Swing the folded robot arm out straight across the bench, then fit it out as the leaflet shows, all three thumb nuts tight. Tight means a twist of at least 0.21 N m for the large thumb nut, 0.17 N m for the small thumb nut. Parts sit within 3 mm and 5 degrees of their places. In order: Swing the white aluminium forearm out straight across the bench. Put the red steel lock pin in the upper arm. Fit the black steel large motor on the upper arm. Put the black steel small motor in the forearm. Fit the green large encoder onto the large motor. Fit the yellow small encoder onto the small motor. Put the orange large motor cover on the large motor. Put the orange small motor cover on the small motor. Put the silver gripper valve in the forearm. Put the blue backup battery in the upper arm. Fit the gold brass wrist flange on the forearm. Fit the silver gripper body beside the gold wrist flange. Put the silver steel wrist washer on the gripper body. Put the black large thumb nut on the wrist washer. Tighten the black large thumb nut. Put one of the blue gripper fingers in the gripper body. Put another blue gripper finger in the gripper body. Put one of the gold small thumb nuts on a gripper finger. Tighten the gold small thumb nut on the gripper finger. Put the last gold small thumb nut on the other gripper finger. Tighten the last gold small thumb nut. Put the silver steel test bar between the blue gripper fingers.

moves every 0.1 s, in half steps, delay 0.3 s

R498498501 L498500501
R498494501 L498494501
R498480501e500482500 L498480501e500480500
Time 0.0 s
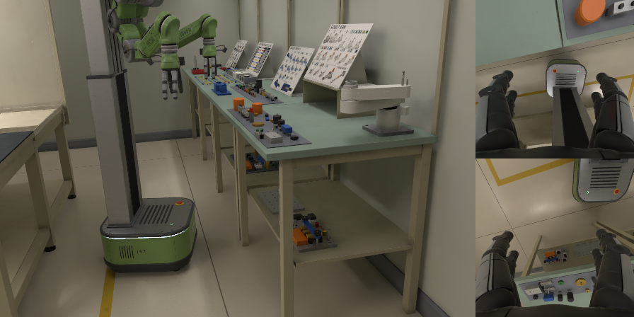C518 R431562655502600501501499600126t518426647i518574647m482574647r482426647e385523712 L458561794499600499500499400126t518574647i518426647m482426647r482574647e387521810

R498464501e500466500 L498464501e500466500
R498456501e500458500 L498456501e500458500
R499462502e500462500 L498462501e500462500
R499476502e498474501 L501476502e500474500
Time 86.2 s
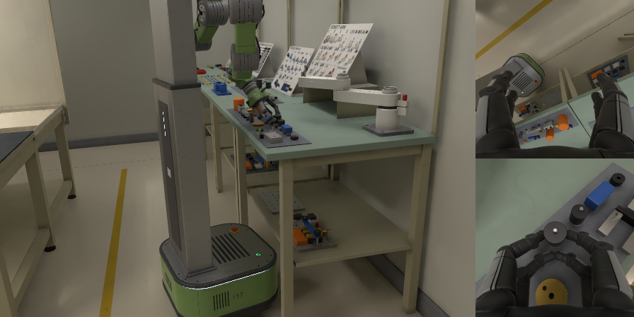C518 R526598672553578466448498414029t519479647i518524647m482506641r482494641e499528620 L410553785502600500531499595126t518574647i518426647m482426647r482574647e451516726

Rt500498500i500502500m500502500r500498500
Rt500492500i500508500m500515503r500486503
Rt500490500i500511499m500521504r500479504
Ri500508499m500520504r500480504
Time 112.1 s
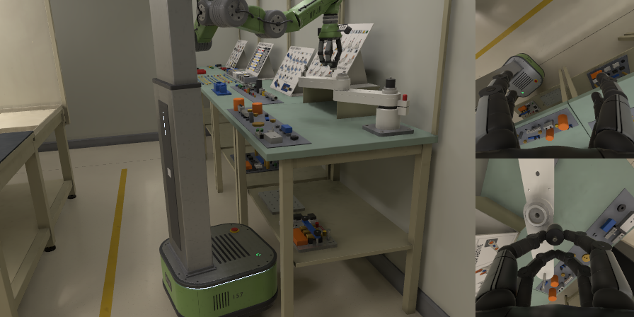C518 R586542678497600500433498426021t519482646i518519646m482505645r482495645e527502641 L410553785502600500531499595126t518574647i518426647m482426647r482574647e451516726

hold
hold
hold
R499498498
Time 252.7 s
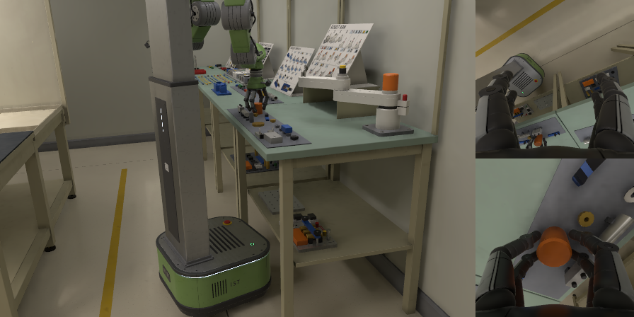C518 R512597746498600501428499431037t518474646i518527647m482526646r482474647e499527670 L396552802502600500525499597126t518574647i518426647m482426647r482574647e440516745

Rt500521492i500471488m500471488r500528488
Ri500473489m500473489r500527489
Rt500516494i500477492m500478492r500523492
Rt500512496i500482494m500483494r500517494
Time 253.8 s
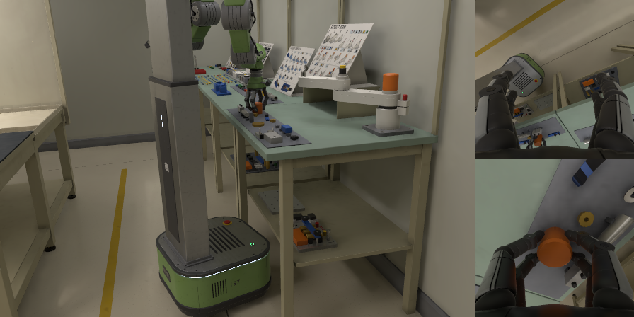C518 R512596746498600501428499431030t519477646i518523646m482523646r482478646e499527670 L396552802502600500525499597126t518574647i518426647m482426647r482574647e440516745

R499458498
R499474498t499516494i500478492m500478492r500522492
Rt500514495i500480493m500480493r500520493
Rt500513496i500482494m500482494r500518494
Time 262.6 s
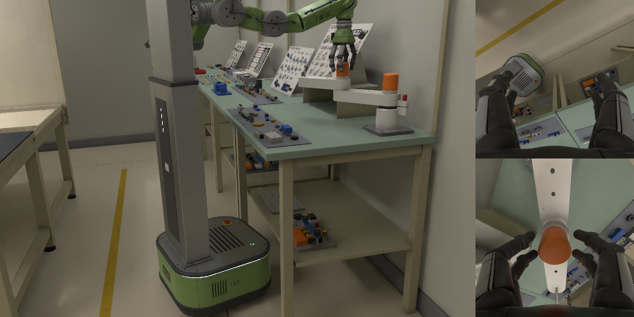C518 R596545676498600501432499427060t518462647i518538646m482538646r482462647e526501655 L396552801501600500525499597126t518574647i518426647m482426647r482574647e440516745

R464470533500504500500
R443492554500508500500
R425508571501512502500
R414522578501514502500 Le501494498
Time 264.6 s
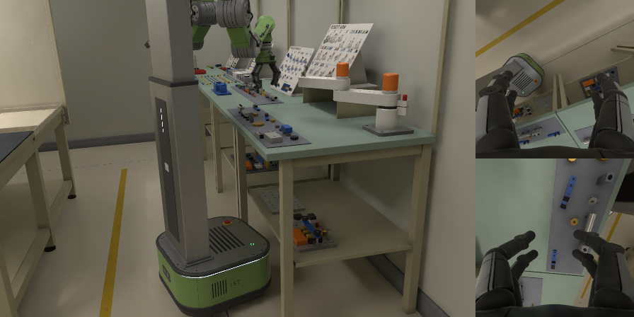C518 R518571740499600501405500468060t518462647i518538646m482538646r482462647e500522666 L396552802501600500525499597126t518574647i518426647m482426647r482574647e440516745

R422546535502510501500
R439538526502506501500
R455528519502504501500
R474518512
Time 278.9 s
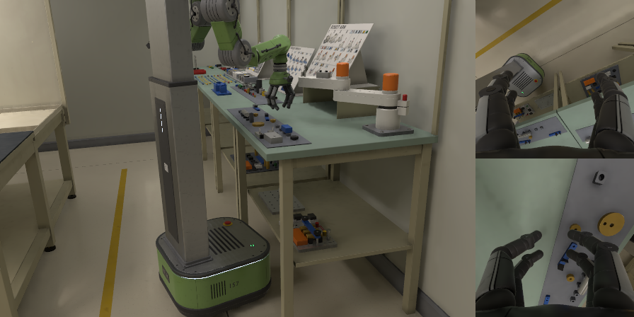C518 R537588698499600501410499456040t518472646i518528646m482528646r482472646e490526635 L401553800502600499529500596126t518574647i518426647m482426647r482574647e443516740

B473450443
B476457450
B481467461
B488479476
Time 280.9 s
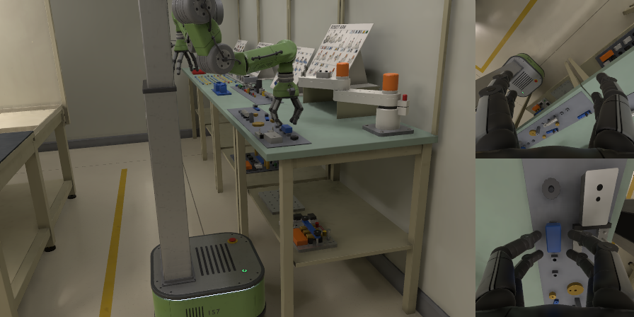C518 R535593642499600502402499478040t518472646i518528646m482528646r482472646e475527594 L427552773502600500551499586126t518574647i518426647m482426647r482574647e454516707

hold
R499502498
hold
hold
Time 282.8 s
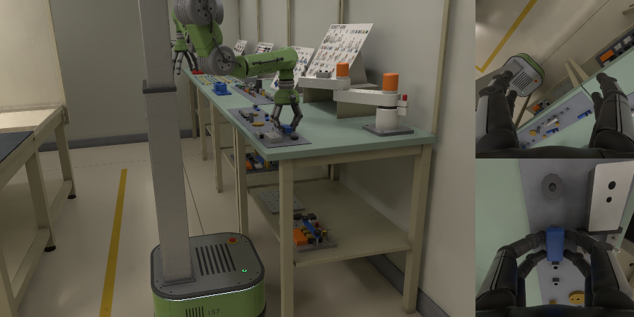C518 R536597642499600502402499478027t518479646i518522646m482521646r482478646e476528594 L427552773502600500551499586126t518574647i518426647m482426647r482574647e454516707

hold
hold
R499488498
R499474498
R499458498
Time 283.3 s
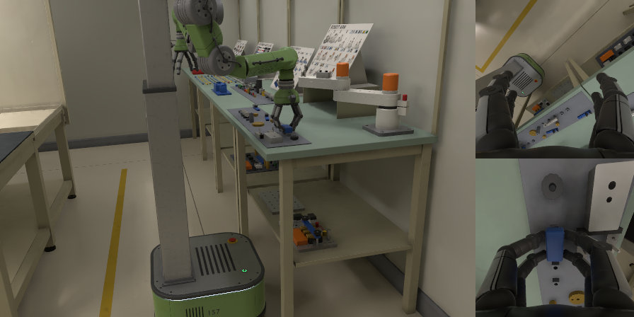C518 R536597642499600502402499478022t518481646i518520646m482519645r482481645e476528594 L427552773502600500551499586126t518574647i518426647m482426647r482574647e454516707

R500450500
R500456500
R499466498
R499480498
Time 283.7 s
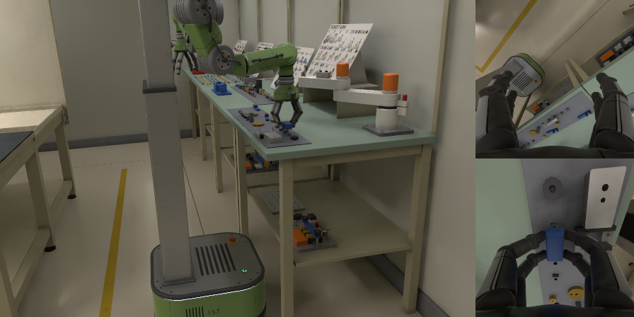C518 R536591642499600502402500478022t518481646i518520646m482519645r482481645e475527594 L427552773502600500551499586126t518574647i518426647m482426647r482574647e454516707

R499494498
hold
hold
R517494501501498502500
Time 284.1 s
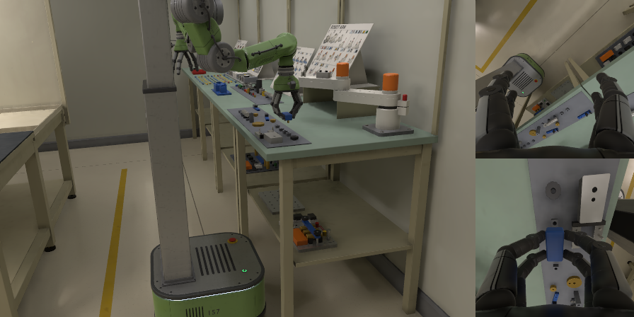C518 R536585642499600502402500478022t518481646i518520646m482519645r482481645e475526594 L427552773502600500551499586126t518574647i518426647m482426647r482574647e454516707

R538486508501494502500
R560474514500488500500
R578466517499484498500
R593456519500480500500
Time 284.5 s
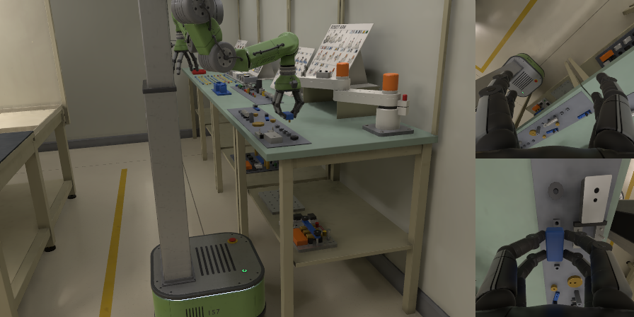C518 R539583643498600502403499476022t518481646i518520646m482519645r482481645e479525596 L427552773502600500551499586126t518574647i518426647m482426647r482574647e454516707

R599452520500478500500
R601446519499474498500
R601444519499474498500
R601446517500474500500
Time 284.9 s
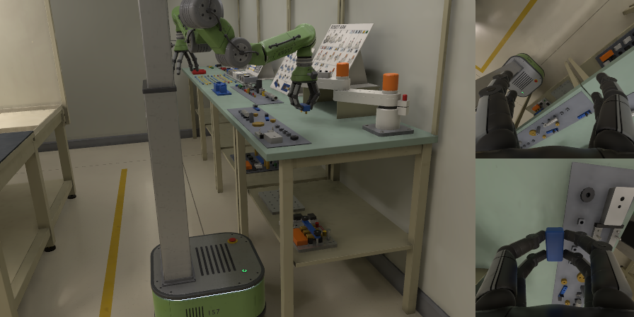C518 R558575646498600501407498463022t518481646i518520646m482519645r482481645e494522606 L427552773502600500551499586126t518574647i518426647m482426647r482574647e454516707

R600450515502472499500
R601454517501472498500
R604458520501472498500
R602468523501474498500
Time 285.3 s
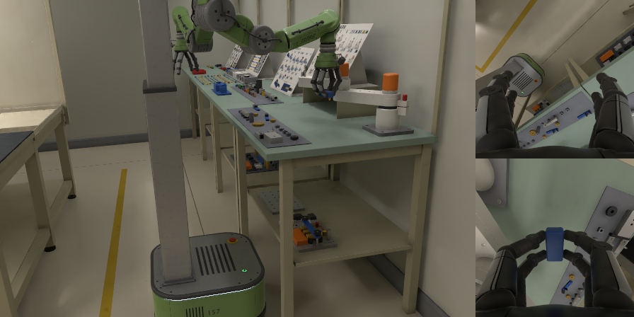C518 R579564650497600501417498445022t518481646i518520646m482519645r482481645e514512615 L427552773502600500551499586126t518574647i518426647m482426647r482574647e454516707

R599480526501478498500
R589492527501482496500
R574502525501488496500
R551508519501494498500
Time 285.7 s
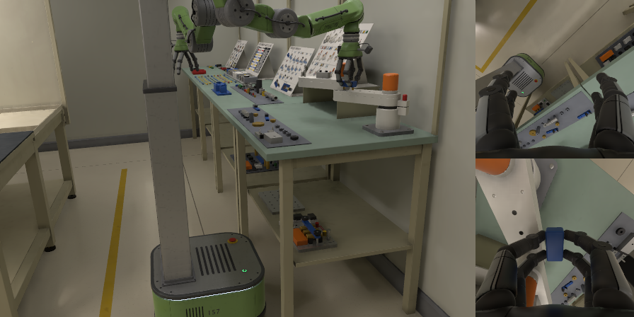C518 R601558655496600500429497430022t518481646i518519646m482519645r482481645e534498622 L427552773502600500551499586126t518574647i518426647m482426647r482574647e454516707

R533508513
R514506506
R502502501
hold
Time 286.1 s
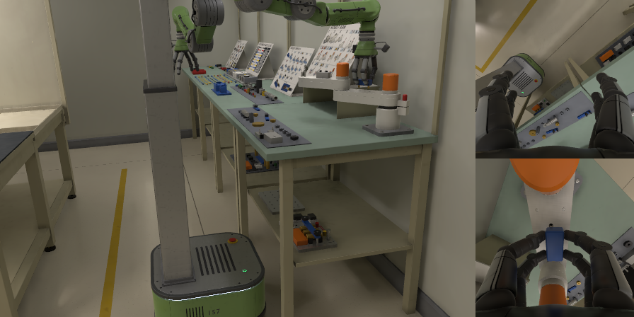C518 R614559659496600500433497426022t518481646i518519646m482519645r482481645e547486627 L427552773502600500551499586126t518574647i518426647m482426647r482574647e454516707

R498498499501500498500
hold
hold
hold
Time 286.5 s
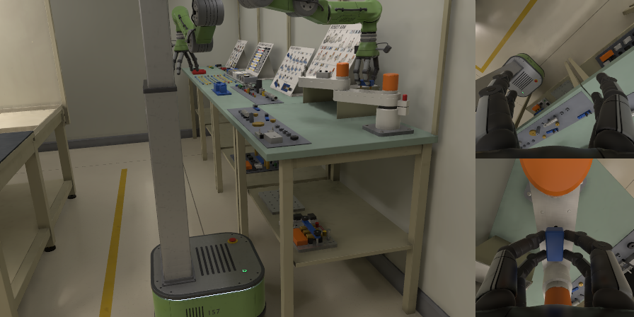C518 R615559660497600500433499426022t518481646i518519646m482519645r482481645e547486628 L427552773502600500551499586126t518574647i518426647m482426647r482574647e454516707

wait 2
R496498495
hold
R497498497
hold
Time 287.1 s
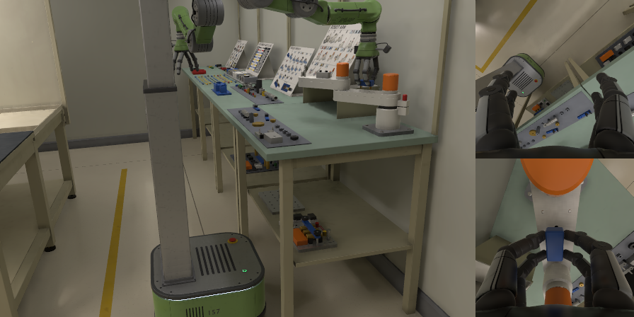C518 R614560660498600501433499426022t518481646i518519646m482519645r482481645e547486627 L427552773502600500551499586126t518574647i518426647m482426647r482574647e454516707

hold
R495500497500498500500
R495504495500496500500
R495508495
R497506497
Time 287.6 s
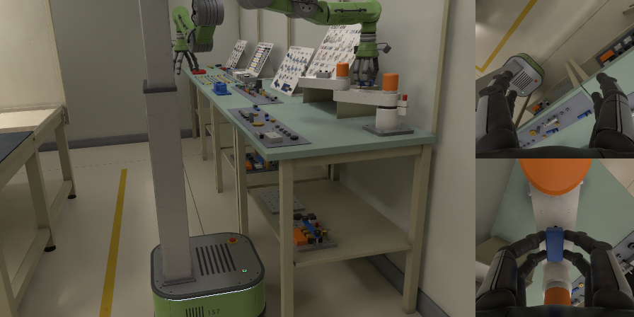C518 R614560660498600501433499426022t518481646i518519646m482519645r482481645e546487627 L427552773502600500551499586126t518574647i518426647m482426647r482574647e454516707

R497506497
R497506497
R497506497
R499504498
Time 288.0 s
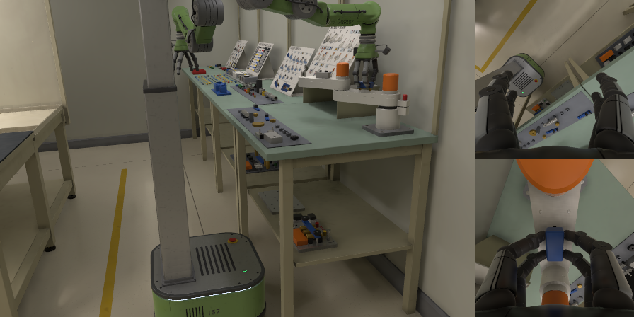C518 R614561659498600500434499425022t518481646i518519646m482519645r482481645e546487627 L427552773502600500551499586126t518574647i518426647m482426647r482574647e454516707

hold
hold
hold
R497502497
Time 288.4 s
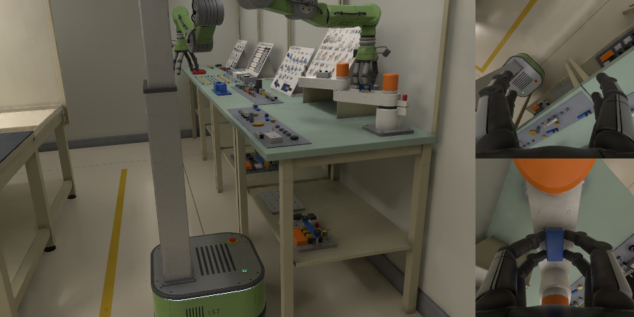C518 R614563659498600500434499425022t518481646i518520646m482519645r482481645e547487627 L427552773502600500551499586126t518574647i518426647m482426647r482574647e454516707

R497506497
R497506497
R497504497
R497502497
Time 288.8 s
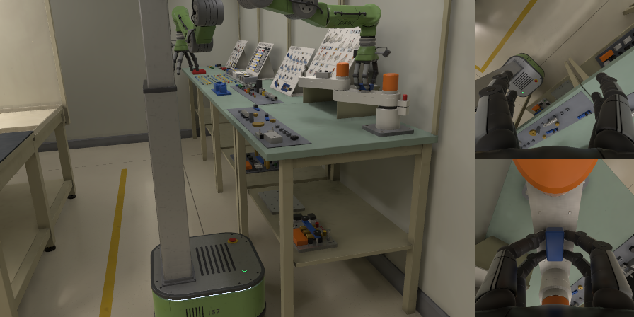C518 R614564659497600500434499425022t518481646i518520646m482519645r482481645e547488627 L427552773502600500551499586126t518574647i518426647m482426647r482574647e454516707

hold
hold
Rt500508497i500488496m500489496r500512496
Rt500501500i500499500m500499500r500501500
Rt500499500i500501500m500501500r500499500
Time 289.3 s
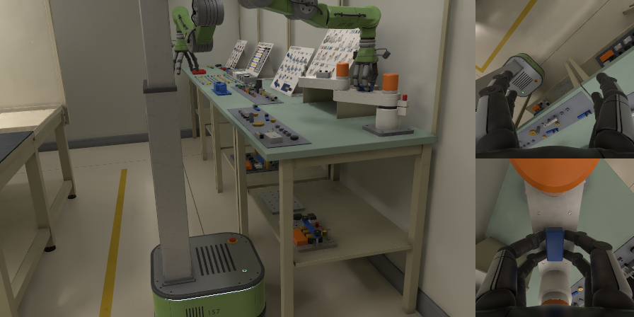C518 R614565659498600500434499425022t518481646i518520646m482519645r482481645e547488627 L427552773502600500551499586126t518574647i518426647m482426647r482574647e454516707

Rt500498500i500501500m500501500r500498500
Rt500498500i500502500m500501500r500498500
Rt500498500i500502500m500502500r500498500
Rt500491500i500509500m500510500r500491500
Rt500490500i500509500
Rr500492500
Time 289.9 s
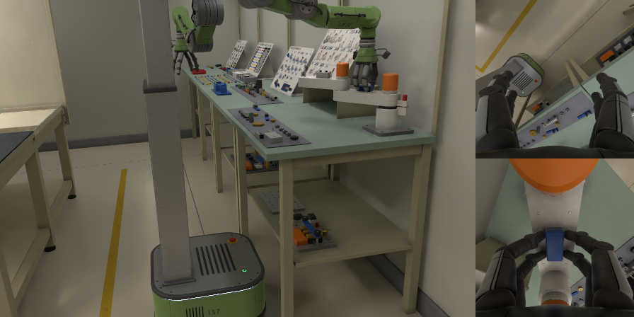C518 R614565659498600500434499425028t518478646i518523646m482522646r482478646e547488627 L427552773502600500551499586126t518574647i518426647m482426647r482574647e454516707

Rr500496501
Rm500502501
hold
hold
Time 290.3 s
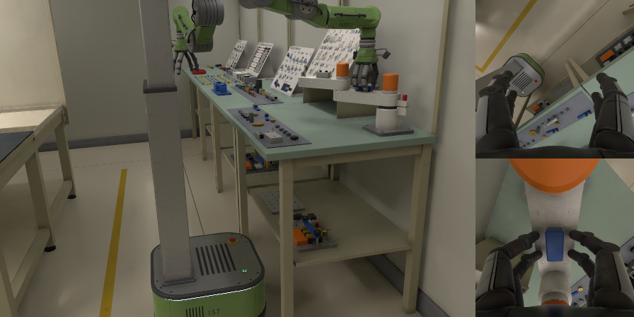C518 R614565659498600500434499425047t518468646i518531646m482532647r482468647e547488627 L427552773502600500551499586126t518574647i518426647m482426647r482574647e454516707

hold
R498488499
R498470499
R490456493
R475452484
R451466474500508500500
R422486468500522500500
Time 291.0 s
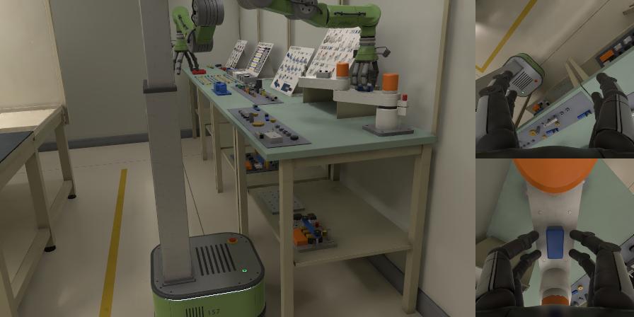C518 R614561659498600500434499425047t518468646i518531646m482532647r482468647e545489627 L427552773501600500551499586126t518574647i518426647m482426647r482574647e454516707

R398510471501532502500
R388528480499536502500
R386542495499538502500
R386550510499540504500
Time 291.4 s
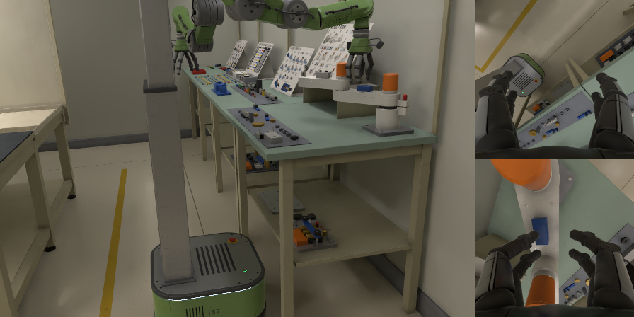C518 R602556655499600501427500432047t518468646i518531646m482532647r482468647e530501621 L427552773501600500551499586126t518574647i518426647m482426647r482574647e454516707

R390552523499540504500
R393552533499540502500
R393552541501540502500
R397552546501540502500
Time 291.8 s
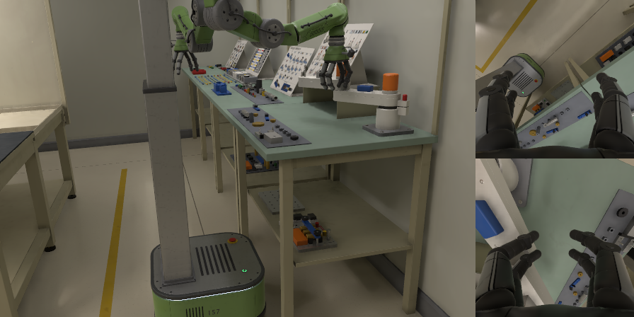C518 R578564655499600502411500455047t518468646i518531646m482532647r482468647e512514616 L427552773502600500551499586126t518574647i518426647m482426647r482574647e454516707

R397550548501540502500
R400548549501540502500
R400546549502540501500
R401546547502538501500
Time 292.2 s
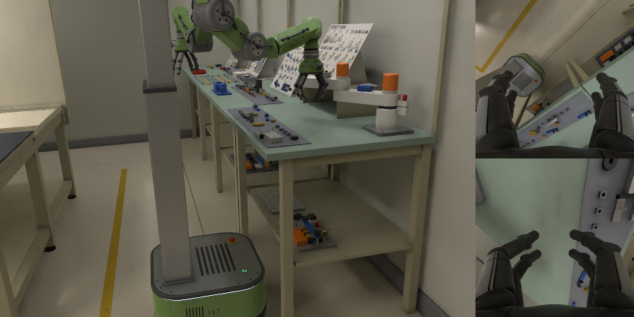C518 R557575665499600501401499483047t518468646i518531646m482532647r482468647e498522614 L427552773501600500551499586126t518574647i518426647m482426647r482574647e454516707

R406544541501532502500
R419540536500526500500
R436530531502516499500
R456520521502508501500
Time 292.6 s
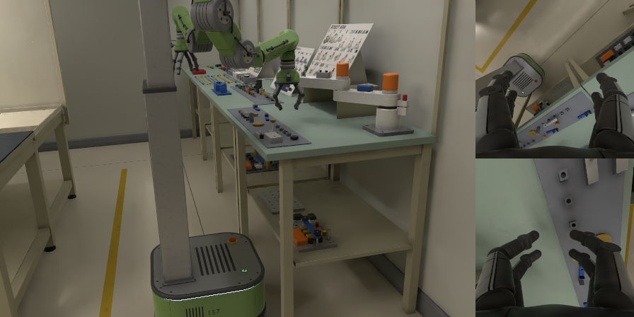C518 R536585676499600502401499511047t518468646i518531646m482532647r482468647e490527613 L427552773502600500551499586126t518574647i518426647m482426647r482574647e454516707

R472512512
hold
hold
hold
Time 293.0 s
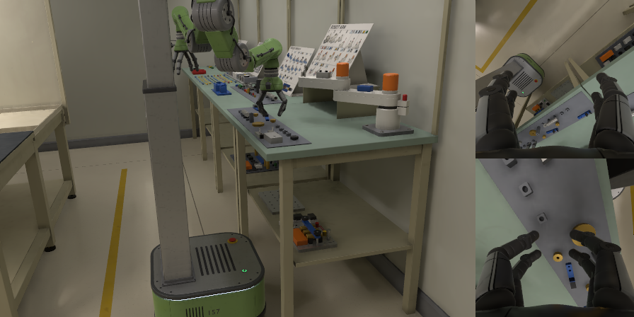C518 R524591683500600502402499522047t518468646i518531646m482532647r482468647e488528613 L427552773502600500551499586126t518574647i518426647m482426647r482574647e454516707

R499500498
Rt500499501i500501501
Rt500494502i500507502m500506501r500494501
Rt500484504i500520504m500520503r500480503
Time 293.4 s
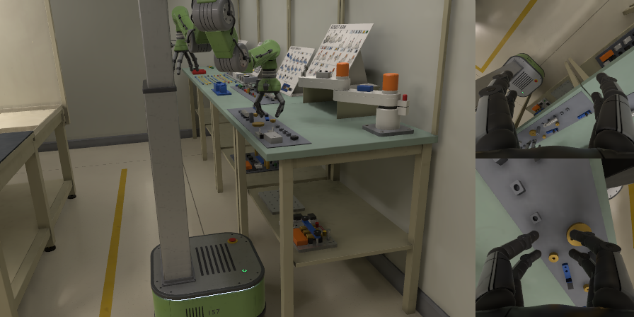C518 R524592683499600502402499521047t518468646i518531646m482532647r482468647e488528613 L427552773502600500551499586126t518574647i518426647m482426647r482574647e454516707

Rt500470503i500533502m500533502r500467502
Rt500467499i500535498m500535498r500466499
Ri500525496m500525496r500475496
Rt500485496m500513497r500487497
Rt500492498
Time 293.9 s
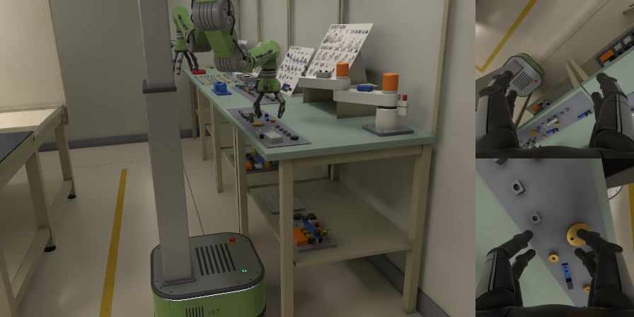C518 R523592683499600502402499521094t518446651i518556650m482556650r482445650e488528613 L427552773502600500551499586126t518574647i518426647m482426647r482574647e454516707

hold
Rt500499500
R494498500t500511500i500495500m500495500r500505500
R479494500500506500500t500514500i500490500m500490500r500510500
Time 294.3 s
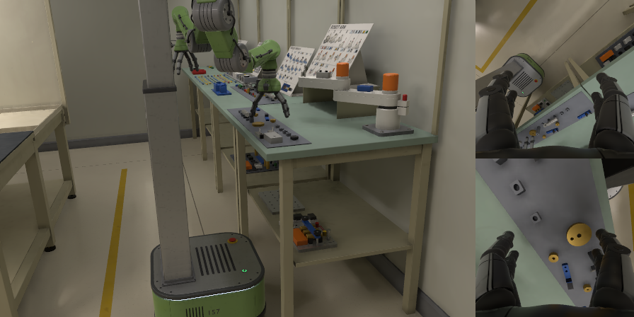C518 R523592683499600502402499521126t518425646i518574647m482574647r482426647e488528613 L427552773502600500551499586126t518574647i518426647m482426647r482574647e454516707

R463494502500512500500i500488500m500489500r500512500
R451494504500518500500t500508500i500489500m500489500r500511500
R447496505500518500500t500506500i500489500m500489500r500511500
R460502512500514500500t500505500i500488500m500489500r500511500
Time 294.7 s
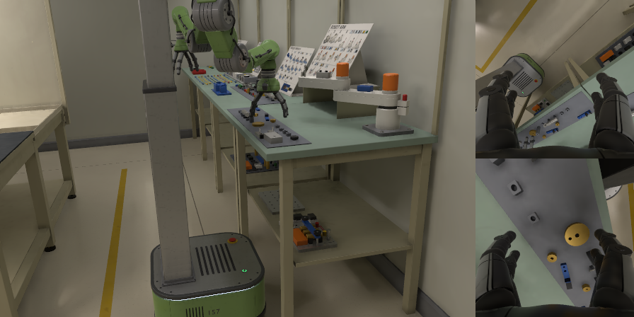C518 R521591683499600502403499524115t518436647i518567647m482567647r482433647e486528612 L427552773502600500551499586126t518574647i518426647m482426647r482574647e454516707

R475506515500508500500t500505500i500488500m500489500r500511500
Rt500506500i500488499m500489500r500511500
Rt500507500i500488494m500489497r500511496
R501498498502500501500t500508500i500488489m500489492r500511491
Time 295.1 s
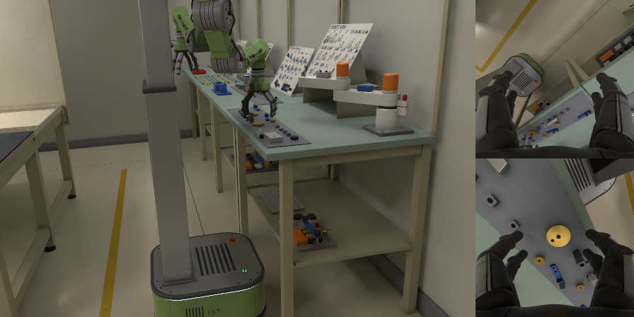C518 R512591686500600502406500535093t518443647i518553647m482554647r482447647e484529612 L427552773502600500551499586126t518574647i518426647m482426647r482574647e454516707

Rt500508499i500489485m500488486r500512485
Rt500509495i500496493m500491486r500506491
Rt500509492i500497494m500497493r500504493
Rt500509489m500498496r500502496
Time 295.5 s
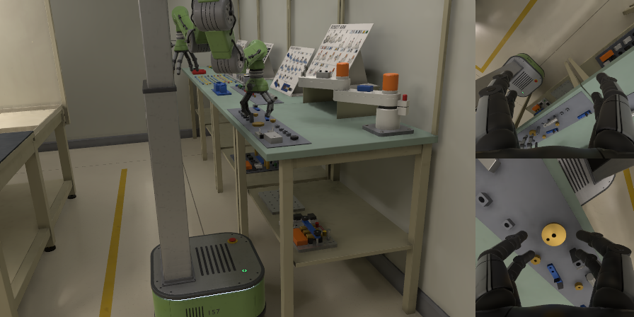C518 R511591686500600502407499536069t518452647i518537639m482539642r482461641e484529612 L427552773502600500551499586126t518574647i518426647m482426647r482574647e454516706

R502500499t500505494r500502497
Rt500503495
Rt500503496
Rt500504497i500498499m500499499r500501499
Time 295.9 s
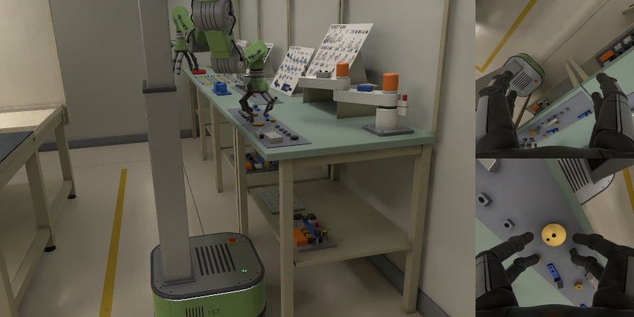C518 R511591686500600502407499536052t518464637i518532631m482533632r482468632e484529612 L427552773502600500551499586126t518574647i518426647m482426647r482574647e454516707

Rt500504500i500493498m500494498r500506498
R499500498t500500499i500501500m500501500r500499500
R499516498i500502501r500499501
R499534498t500499498m500503501r500497501
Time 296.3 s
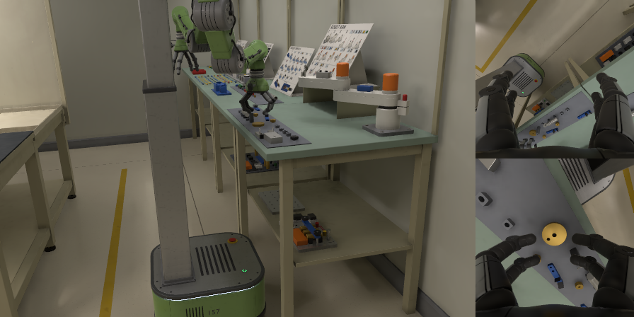C518 R511591686500600502407499536048t518468633i518531630m482531630r482469630e485529612 L427552773502600500551499586126t518574647i518426647m482426647r482574647e454516707

R499542498t500500498
R501542498
R499528496
R499510498
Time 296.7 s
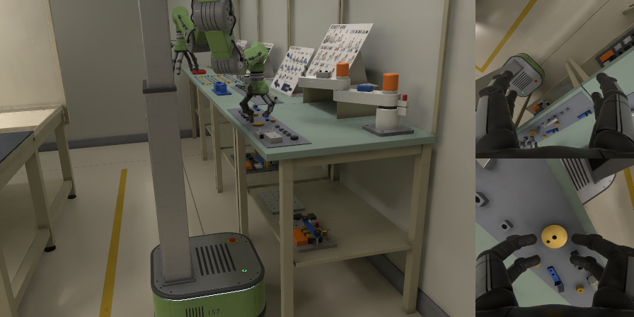C518 R511596686500600502407499536048t518467632i518532631m482532630r482469631e485530613 L427552773502600500551499586126t518574647i518426647m482426647r482574647e454516707

hold
hold
R499504498
R501510498
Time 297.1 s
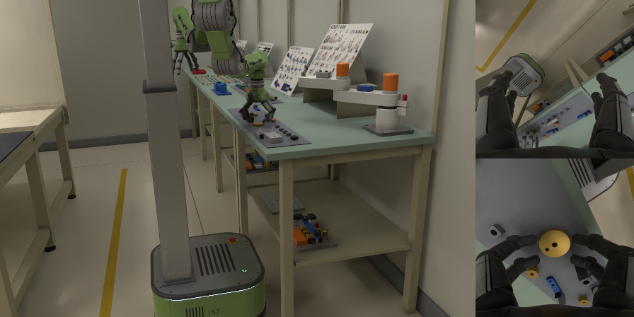C518 R511601686500600502407499536048t518468631i518532631m482532630r482468631e485530613 L427552773502600500551499586126t518574647i518426647m482426647r482574647e454516707

R501512498
R499512498
R499512498
R499508498
R499504498
